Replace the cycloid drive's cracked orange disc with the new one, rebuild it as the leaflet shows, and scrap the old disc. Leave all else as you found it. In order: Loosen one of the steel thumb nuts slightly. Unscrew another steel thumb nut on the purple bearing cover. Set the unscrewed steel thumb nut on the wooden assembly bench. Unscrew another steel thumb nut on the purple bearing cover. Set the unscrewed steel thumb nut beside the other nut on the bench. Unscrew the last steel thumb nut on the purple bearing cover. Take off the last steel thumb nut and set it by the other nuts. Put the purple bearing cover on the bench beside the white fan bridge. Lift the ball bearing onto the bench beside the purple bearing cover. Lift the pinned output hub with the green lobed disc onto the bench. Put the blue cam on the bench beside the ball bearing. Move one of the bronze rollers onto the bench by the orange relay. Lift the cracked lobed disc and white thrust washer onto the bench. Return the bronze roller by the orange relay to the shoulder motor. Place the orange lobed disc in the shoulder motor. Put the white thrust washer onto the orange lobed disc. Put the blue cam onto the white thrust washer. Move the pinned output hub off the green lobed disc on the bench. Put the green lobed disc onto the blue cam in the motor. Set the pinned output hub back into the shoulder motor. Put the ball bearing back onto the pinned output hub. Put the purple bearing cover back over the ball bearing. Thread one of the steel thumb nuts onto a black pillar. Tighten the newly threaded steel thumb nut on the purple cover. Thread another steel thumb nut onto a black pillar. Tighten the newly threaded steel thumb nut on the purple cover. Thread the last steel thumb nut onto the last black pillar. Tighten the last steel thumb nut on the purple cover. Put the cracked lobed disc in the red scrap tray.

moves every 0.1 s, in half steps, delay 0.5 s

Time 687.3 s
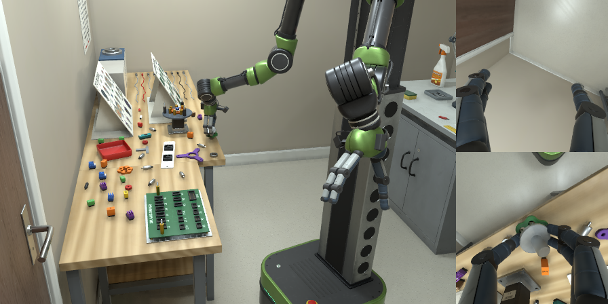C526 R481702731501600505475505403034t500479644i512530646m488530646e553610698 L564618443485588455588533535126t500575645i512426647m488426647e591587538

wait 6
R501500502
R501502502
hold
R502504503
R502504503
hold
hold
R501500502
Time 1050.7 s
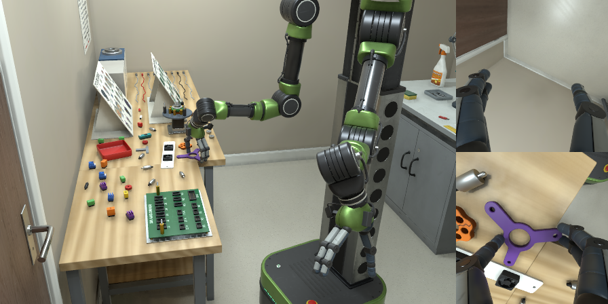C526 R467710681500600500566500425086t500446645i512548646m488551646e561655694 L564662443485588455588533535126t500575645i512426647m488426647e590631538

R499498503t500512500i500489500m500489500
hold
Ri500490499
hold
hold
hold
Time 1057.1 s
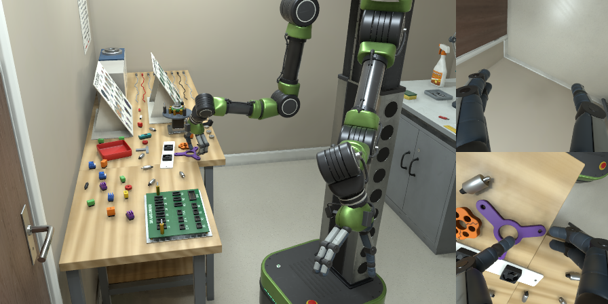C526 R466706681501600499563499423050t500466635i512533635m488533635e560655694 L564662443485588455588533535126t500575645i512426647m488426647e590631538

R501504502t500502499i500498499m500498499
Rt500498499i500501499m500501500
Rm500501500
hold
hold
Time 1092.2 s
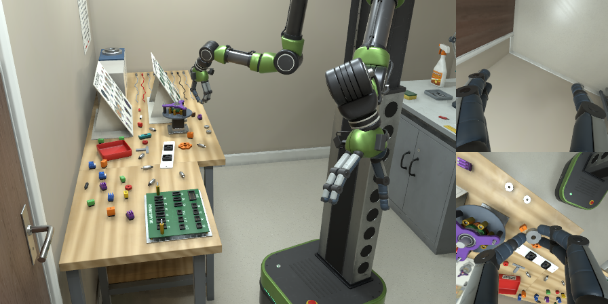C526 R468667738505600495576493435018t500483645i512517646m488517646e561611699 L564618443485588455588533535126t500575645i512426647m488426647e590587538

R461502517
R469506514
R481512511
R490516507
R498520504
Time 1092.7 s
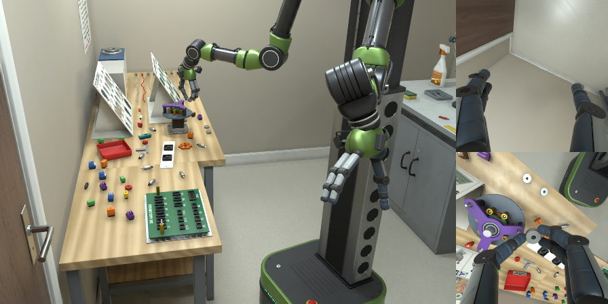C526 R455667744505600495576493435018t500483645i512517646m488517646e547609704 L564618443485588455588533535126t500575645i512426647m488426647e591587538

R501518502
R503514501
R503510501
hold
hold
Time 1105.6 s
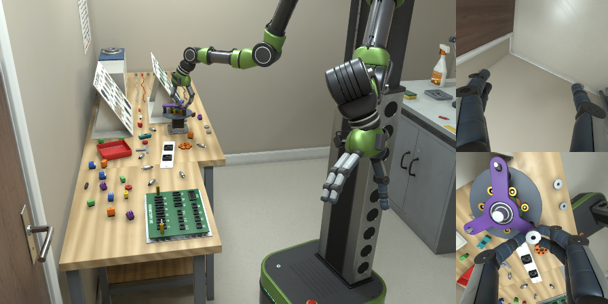C526 R449675746507600498599493486018t500482645i512517646m488517646e540607709 L564618443485588455588533535126t500575645i512426647m488426647e591587538

hold
Rt500499500
hold
hold
hold
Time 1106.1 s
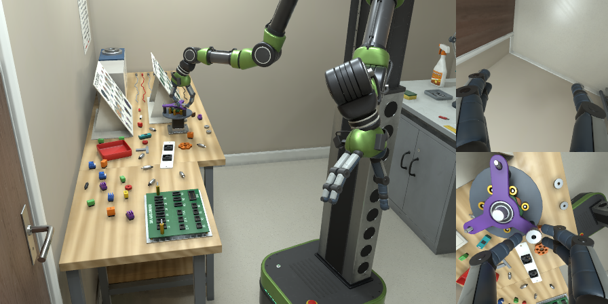C526 R449676746507600498599493486030t500476645i512523647m488523646e540607709 L564618443485588455588533535126t500575645i512426647m488426647e591587538

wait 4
R501500502500494500500
R503500501500484500500
R504498502500468500500
R504498502500454500500
R503498501500438500500
R504500499500426500500
R503500498500416500500
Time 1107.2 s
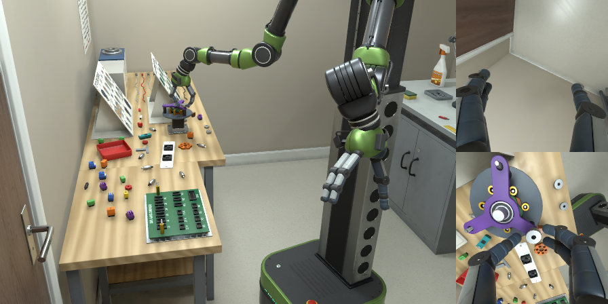C526 R449675746507600498599493488034t500474645i512525647m488525646e540607709 L564618443485588455588533535126t500575645i512426647m488426647e591587538

R503500498498410501500
R500498500498406501500
R503498501498404501500
R501498502500404500500
R503498501499406498500
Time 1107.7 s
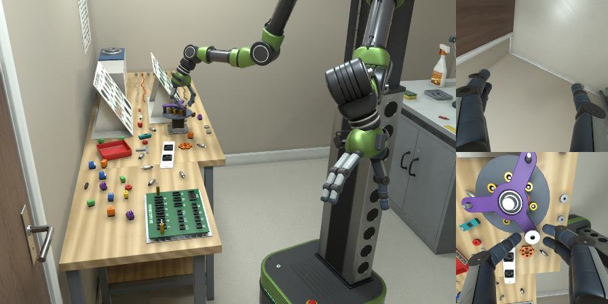C526 R449675746507600502595492530034t500474645i512525647m488525646e539606711 L564618443485588455588533535126t500575645i512426647m488426647e591587538

R503498501499406498500
R504498499499406498500
R506498501500406500500
R504498499500406500500
R506498501499406498500
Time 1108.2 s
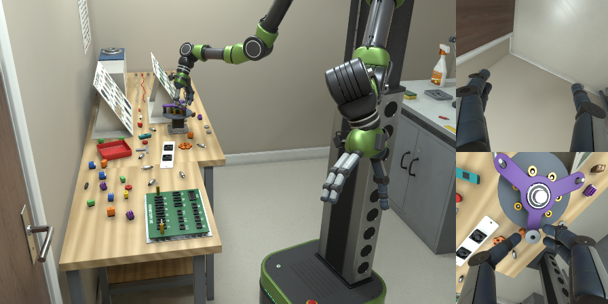C526 R450676745504600507550492586034t500474645i512525647m488525646e532602716 L564618443485588455588533535126t500575645i512426647m488426647e591587538

R506498501499406498500
R504498502499406498500
R502498503500406500500
R502498503500406500500
R502498503500406500500
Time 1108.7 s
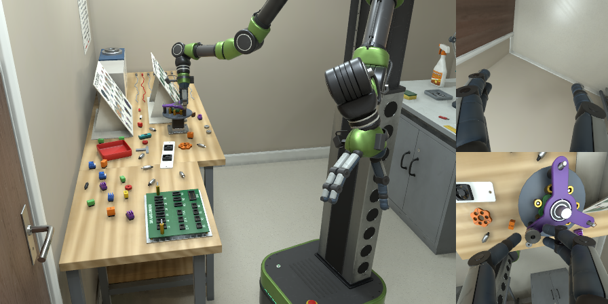C526 R450676745499600508479492598034t500474645i512525647m488525646e522596720 L564618443485588455588533535126t500575645i512426647m488426647e591587538

R503498501499404498500
R503498501502404499500
R503498501502406499500
R504498502500406500500
R502498503500406500500
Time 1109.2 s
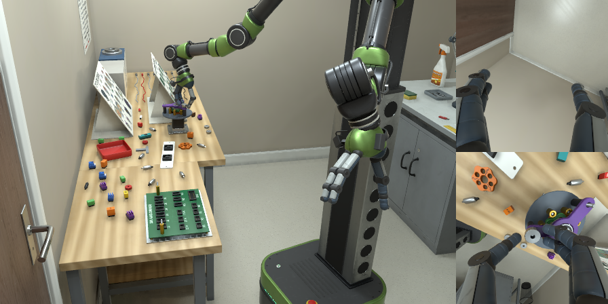C526 R450675746494600505419492558034t500474645i512525647m488525646e515591721 L564618443485588455588533535126t500575645i512426647m488426647e591587538

R504500502500406500500
R501498502502406499500
R501500502502406499500
R499500503500406500500
R499500503500406500500
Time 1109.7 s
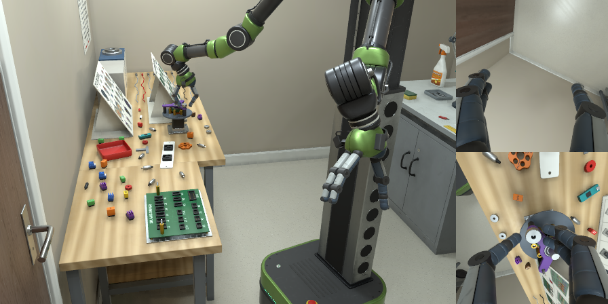C526 R450675746493600499401493489034t500474645i512525647m488525646e514592717 L564618443485588455588533535126t500575645i512426647m488426647e591587538

R500500500501404502500
R500498500501404502500
R498498501501406502500
R499498503500406500500
R501498502500406500500
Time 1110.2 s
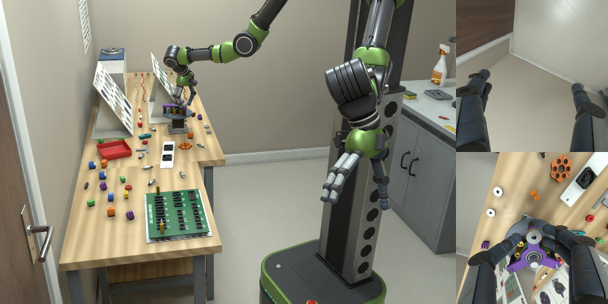C526 R450676747495600495434493425034t500474645i512525647m488525646e520597712 L564618443485588455588533535126t500575645i512426647m488426647e591587538

R501500502501406502500
R500498500499410503500
R500498500499414503500
R501498502501426502500
R501500502501438502500
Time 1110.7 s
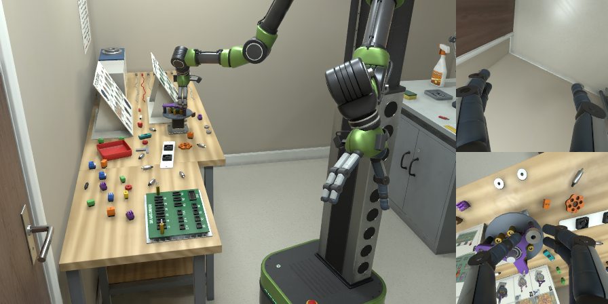C526 R450675747500600493502493400034t500474645i512525647m488525646e530603708 L564618443485588455588533535126t500575645i512426647m488426647e591587538

R500500500500454500500
R501500502500468500500
R501500502
hold
hold
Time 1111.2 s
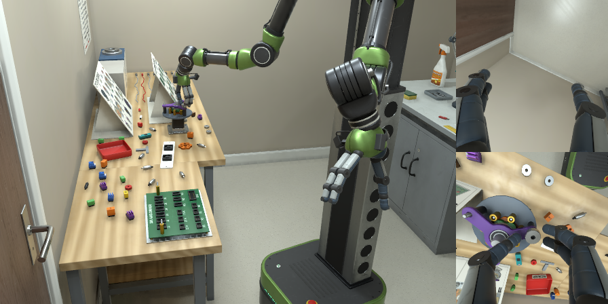C526 R449675746504600494563493422034t500474645i512525647m488525646e538606707 L564618443485588455588533535126t500575645i512426647m488426647e591587538

hold
hold
hold
R503500501
hold
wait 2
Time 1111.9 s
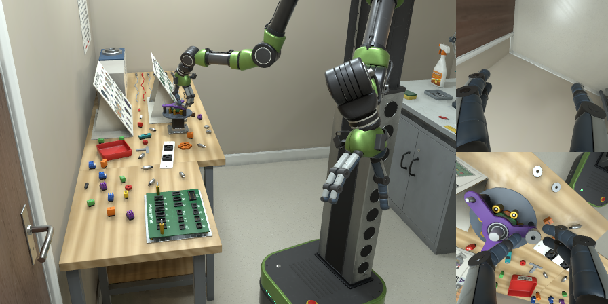C526 R449675746505600496576493435034t500474645i512525647m488525646e540607707 L564618443485588455588533535126t500575645i512426647m488426647e591587538

Rt500504500i500495500m500496500
hold
Rt500504500i500495500m500496500
Rt500504500i500495500m500496500
Rt500504500i500495500m500496500
Rt500504500i500495500m500496500
Rt500502500i500495500m500496500
Rt500499500i500500499m500496500
Rt500502499i500498499m500499500
Rt500507498i500495498m500497499
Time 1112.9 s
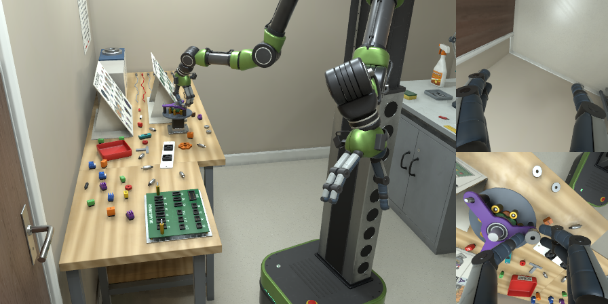C526 R449675746505600496576493435023t500479645i512519647m488520646e540607707 L564618443485588455588533535126t500575645i512426647m488426647e591587538

Rt500509497i500493498m500496498
Rm500495498
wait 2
R503498501498506501500
R503498501498514501500
R503498501500526500500
R503498501500538500500
R503498501500546500500
R503496501500552500500
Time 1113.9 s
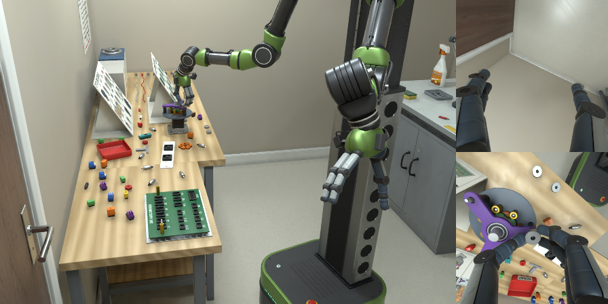C526 R449676746505600495576493435017t500482645i512516646m488517646e540607707 L564618443485588455588533535126t500575645i512426647m488426647e591587538

R503496501500554500500t500508497i500493498m500494498
R503498501500556500500
R504498502500556500500t500510497i500492498m500493498
R504498502500554500500m500493497
R504498502500554500500i500492497
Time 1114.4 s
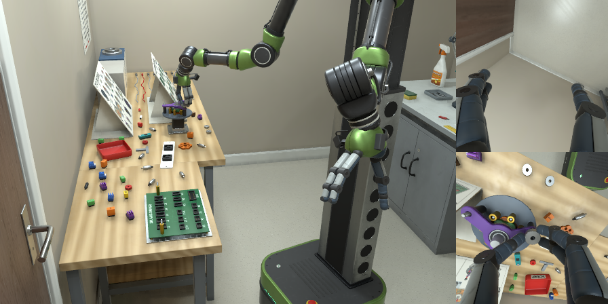C526 R449676746503600494557493418017t500482645i512516646m488516646e539606707 L564618443485588455588533535126t500575645i512426647m488426647e591587538

R504498502502554499500
R504498502502554499500t500506498i500494498m500495498
R504498502499554498500i500495498
R506498501499556498500
R506498501500556500500
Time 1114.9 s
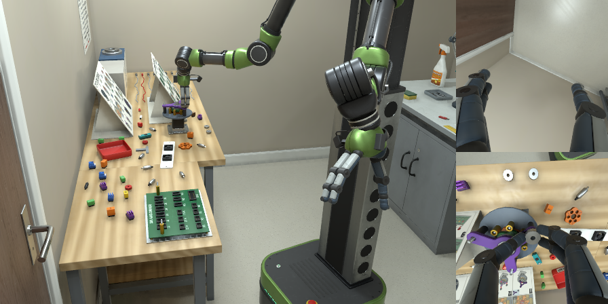C526 R450675746500600493518493402017t500482645i512516647m488516646e535605707 L564618443485588455588533535126t500575645i512426647m488426647e591587538

R506498501500554500500
R504498502500554500500
R504498502499554498500t500508498i500493498m500493498
R504498502499554498500t500509497i500492497m500492497
R504498499500554500500i500491497m500491497
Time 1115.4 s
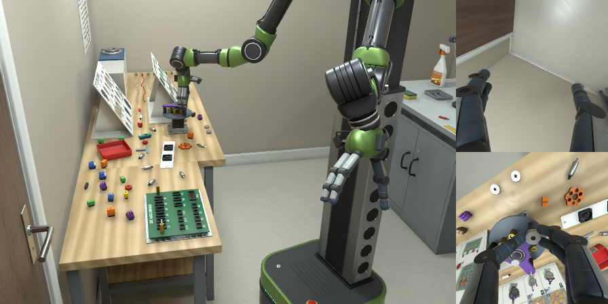C526 R450676746498600493475493403017t500482645i512516647m488517646e529602708 L564618443485588455588533535126t500575645i512426647m488426647e591587538

R504498499500556500500
R504498499500556500500
R504498499499554498500
R504498499500554500500
R504498499500554500500
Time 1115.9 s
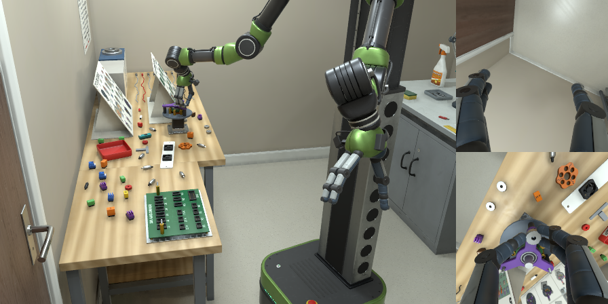C526 R450676746495600495438493422017t500483645i512516647m488517646e523599710 L564618443485588455588533535126t500575645i512426647m488426647e591587538

R506498501498554501500
R506498501497554499500
R504498499497556499500
R504498499500556500500
R504496499500554500500
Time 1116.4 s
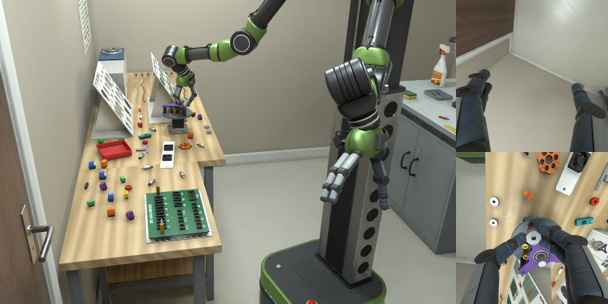C526 R450676746493600498411493455017t500483645i512516647m488517646e518596713 L564618443485588455588533535126t500575645i512426647m488426647e591587538

R504496499500554500500
R504496499500554500500
R504498499498556501500
R504498499498556501500
R504498499498556501500
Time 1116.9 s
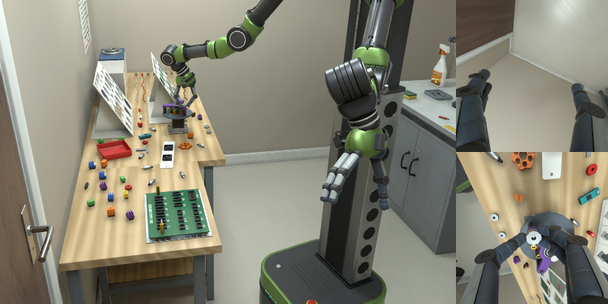C526 R450676746493600501400493497017t500483645i512516647m488517646e515592716 L564618443485588455588533535126t500575645i512426647m488426647e591587538

R504498499500554500500
R504498499500554500500
R504498499498554501500
R504498499498556501500
R504498499498556501500
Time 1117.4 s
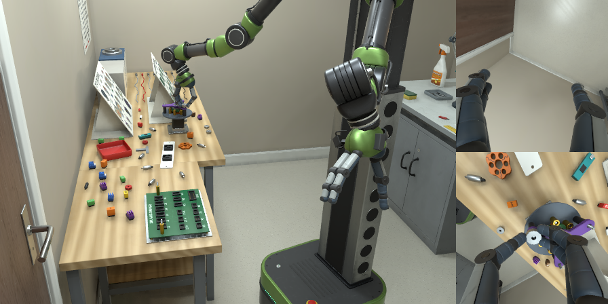C526 R450676745494600503408493538017t500483645i512517647m488517646e514591719 L564618443485588455588533535126t500575645i512426647m488426647e591587538

R504498499500556500500
R504498499500556500500
R504498499500556500500
R504498499499554503500
R504498499499554503500
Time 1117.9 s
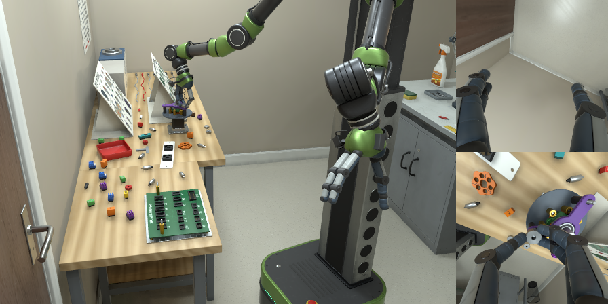C526 R450676745496600506432493573017t500483645i512517647m488517646e515592721 L564618443485588455588533535126t500575645i512426647m488426647e591587538

R504498499501556502500
R504498499500556500500
R504498499500556500500
R504498499498556501500
R504498499499556503500
